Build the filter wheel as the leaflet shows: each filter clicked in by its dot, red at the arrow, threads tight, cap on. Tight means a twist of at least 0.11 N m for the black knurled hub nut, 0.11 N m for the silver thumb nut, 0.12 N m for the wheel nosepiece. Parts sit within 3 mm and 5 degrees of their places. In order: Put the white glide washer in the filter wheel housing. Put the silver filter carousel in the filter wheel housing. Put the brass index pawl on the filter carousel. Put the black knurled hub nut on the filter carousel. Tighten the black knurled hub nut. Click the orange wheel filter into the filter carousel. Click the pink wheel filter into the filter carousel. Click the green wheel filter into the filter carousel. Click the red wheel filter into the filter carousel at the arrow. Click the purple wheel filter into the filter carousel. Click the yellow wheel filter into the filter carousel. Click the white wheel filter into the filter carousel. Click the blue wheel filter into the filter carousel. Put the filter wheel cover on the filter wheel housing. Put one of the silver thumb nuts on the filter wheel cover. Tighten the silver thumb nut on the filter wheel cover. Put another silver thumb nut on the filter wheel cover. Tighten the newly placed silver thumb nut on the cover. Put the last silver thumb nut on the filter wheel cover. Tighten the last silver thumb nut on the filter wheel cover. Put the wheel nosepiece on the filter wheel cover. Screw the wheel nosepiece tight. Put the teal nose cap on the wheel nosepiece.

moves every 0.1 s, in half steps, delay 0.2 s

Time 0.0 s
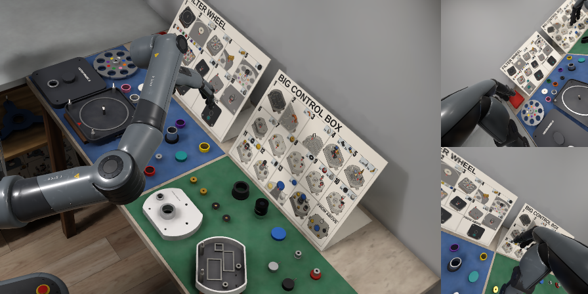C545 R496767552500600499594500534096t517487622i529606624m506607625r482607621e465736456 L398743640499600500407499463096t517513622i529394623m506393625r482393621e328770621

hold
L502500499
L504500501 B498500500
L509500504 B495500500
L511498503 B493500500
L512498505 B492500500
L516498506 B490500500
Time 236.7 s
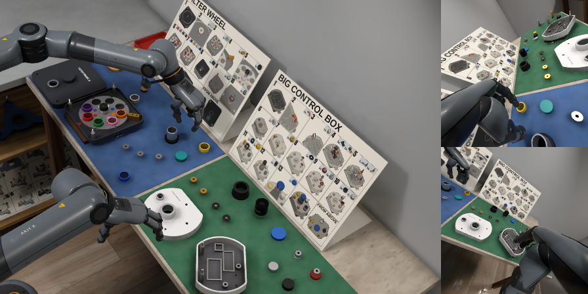C545 R470777452501600499594500534096t517487622i529606623m506607625r482607621e389733377 L500808576498600500408499539023t516481623i526427625m506456575r487460567e390758591

L534544488502486499500
L517548495
L506546500
L502540499
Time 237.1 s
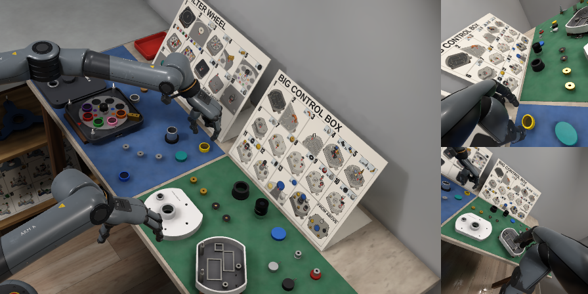C545 R470777451501600499594500534096t517487622i529606623m506607625r482607621e389733377 L511814572498600500403499525024t516481623i526426625m506456575r487460567e400762576

L500530500
L501526502
L500520500
L499512498
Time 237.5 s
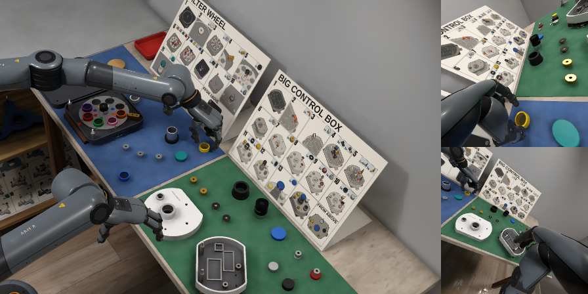C545 R470777452501600499594500534096t517487622i529606623m506607625r482607621e389733377 L512822572499600500403499524024t516481623i526426625m506456575r487460567e401766573

hold
L498500501
hold
hold
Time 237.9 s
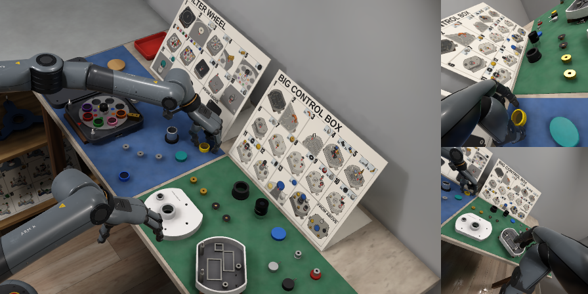C545 R470777452501600499594500534096t517487622i529606623m506607625r482607621e389733377 L512825572499600501403499524024t516481623i526426625m506456575r487460567e401768572

L499498502
L497496503t501497500i500503500
L497496503t501495500i500505500
Li499505500
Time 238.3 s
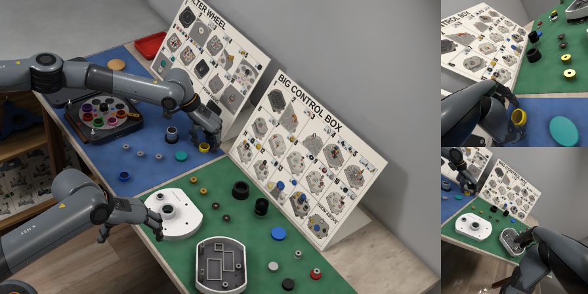C545 R470777452500600499594500534096t517487622i529606623m506607625r482607621e389733377 L512825572499600501403499524024t516481623i526426625m506456575r487460567e401767573

Lt500496500i500505500
Lt500496500i500505500
Lt500496500i500501500
Lt500498499i500504499m500500499
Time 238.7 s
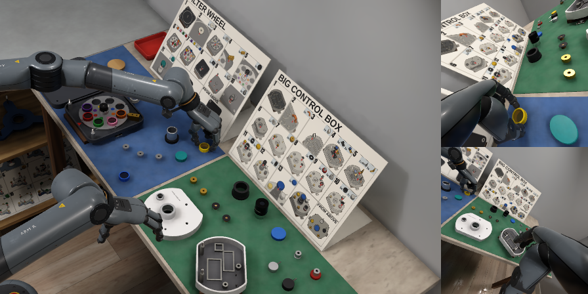C545 R470777452501600499594500534096t517487622i529606623m506607625r482607621e389733377 L512825572499600501403499524016t517476624i525432625m506456575r487460567e400767574

Lt500494499i499508498m500500497r500500497
hold
Lt501492499i499508498m500500497r500500497
Lt502491498i499508498m500500497r500500497
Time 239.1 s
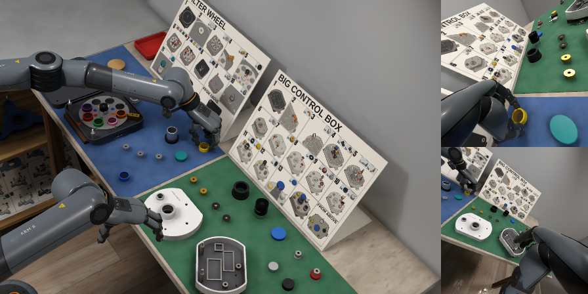C545 R470777452501600499594500534096t517487622i529606623m506607625r482607621e389733377 L511825572499600501403499524015t516476624i525433625m506456573r487460565e400767574

Lm500500497r500500497
Lm500500497r500500497
hold
L500494500m500500497r500499497
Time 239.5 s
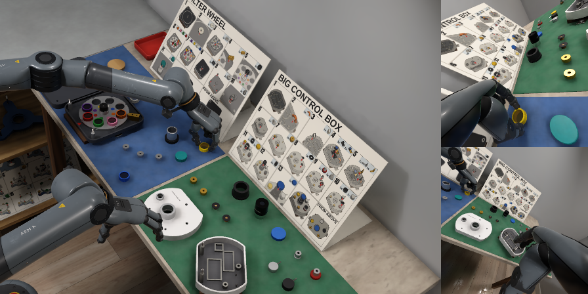C545 R470777452501600499594500534096t517487622i529606623m506607625r482607621e389733377 L511825572499600501403499524014t516475623i525433625m506456569r487460561e400767574

L499486502
L499476502m500500497r500499498
L498466501e497476511
L499450498m500499498r500499499
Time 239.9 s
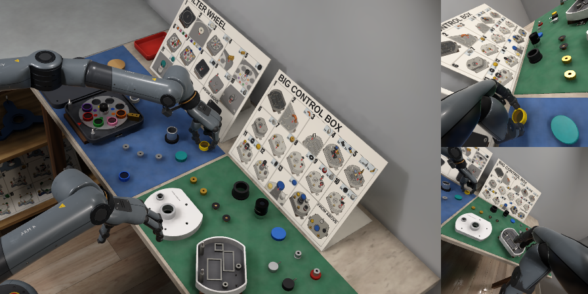C545 R470777451500600499594500534096t517487622i529606623m506607625r482607621e389733377 L511823573499600501403499524014t516475623i525433625m506456566r487459558e400767575

L496440501500498500500
L483438505
L465444516500498500500
L445466526500496500500
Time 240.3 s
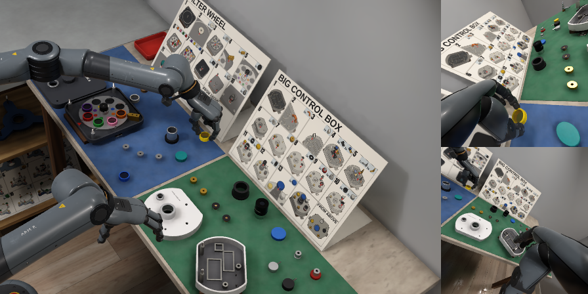C545 R470777451500600499594500534096t517487622i529606623m506607625r482607621e389734377 L511812573499600501403499524014t516475623i525433625m506455564r487458557e399761577

L431486534498494501500
L423496536498494501500
L422496534499496502500e427482566
L424498532499496502500e430482555
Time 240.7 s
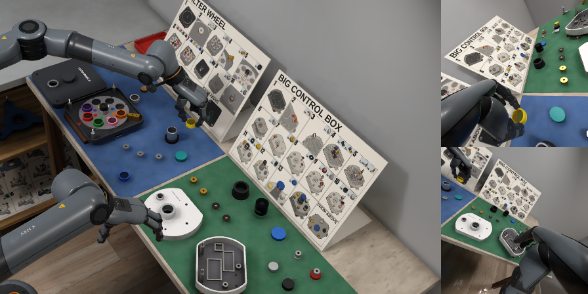C545 R470777452500600499594500534096t517487622i529606623m506607625r482607621e389734377 L498805579500600501402500520014t516475623i525433625m506455564r487458557e388756593

L426500533500494500500e430484547
L428506531501494502500
L428502531499496502500
L426500531498496501500
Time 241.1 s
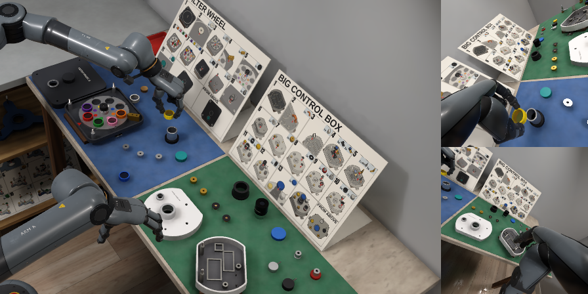C545 R470777451500600499594500534096t517487622i529606623m506607625r482607621e389733377 L482805586500600501401500516014t516475623i525433625m506455564r487458557e372752606

L426500531498494501500
L426498533501494502500
L429498535501494502500
L429498535
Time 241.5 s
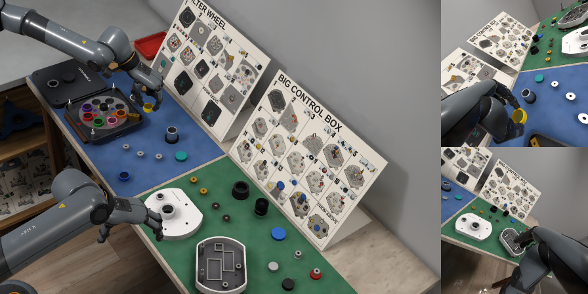C545 R470777452500600499594500534096t517487622i529606623m506607625r482607621e389734377 L466805592500600500401500512014t516475623i525433625m506455564r487458557e356750613

L427498535498496501500
L427502535498494501500
L426504533501494502500t503492499i499509498r500499499
L428504531501494502500
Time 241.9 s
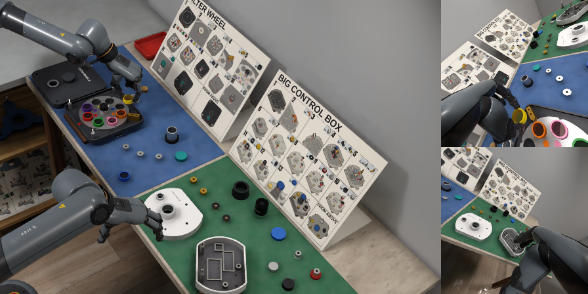C545 R470777452500600499594500534096t517487622i529606623m506607625r482607621e389734377 L450805600500600500400500508014t516475623i525433625m506455564r487458557e339747616

L429500528
L435500528500496500500
L444504528500496500500
L455518523499496502500
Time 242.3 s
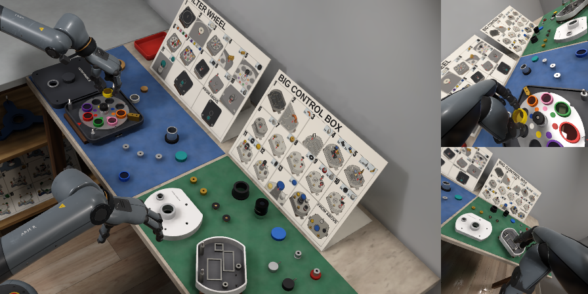C545 R470777452500600499594500534096t517487622i529606623m506607625r482607621e389734377 L434805606500600501400500504015t517476624i525434625m506455564r486457556e323743614

L469530515
L483538507501498502500
L493536504
L498530501
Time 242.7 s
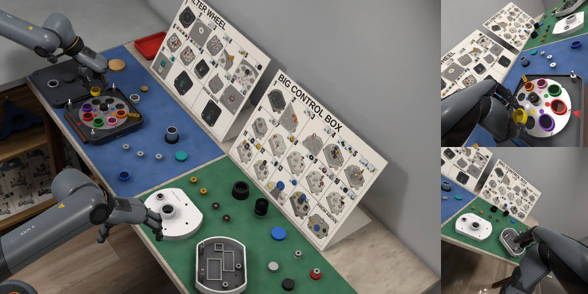C545 R470777452500600499594500534096t517487622i529606623m506607625r482607621e389734377 L425810610499600500400499502015t518476624i525434625m506455564r486457556e314741611

L501522498
L501516498
L501508498
hold
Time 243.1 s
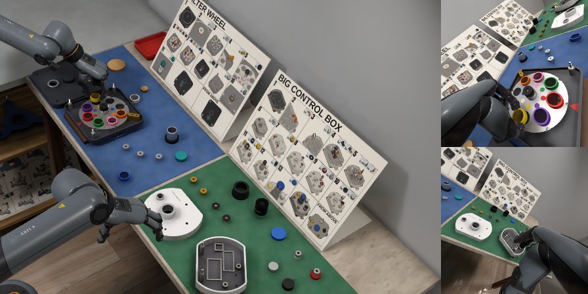C545 R470777452501600499594500534096t517487622i529606623m506607625r482607621e389734377 L425816610499600501400499501015t518476624i525434625m506455564r486457556e315742612

hold
L500500500
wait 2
L499500498
hold
L499500498
Lt500491498i499508498
hold
